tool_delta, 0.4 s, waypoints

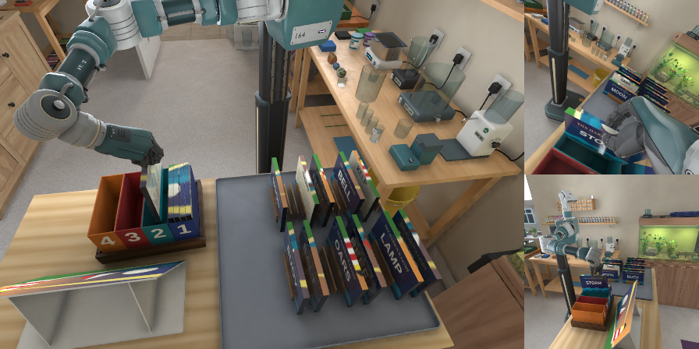R -274 480 461, -4 98 21, 97 -1 23, 9, tips 15 35 124, 23 59 125, 6 59 125, -10 42 56, -22 41 51. Base. Camera 757, 1 76 65, 100 -1 0

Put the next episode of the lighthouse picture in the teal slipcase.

R485503553497505499491t501515495i499493497m499491495r500500500l500500500 B500500500
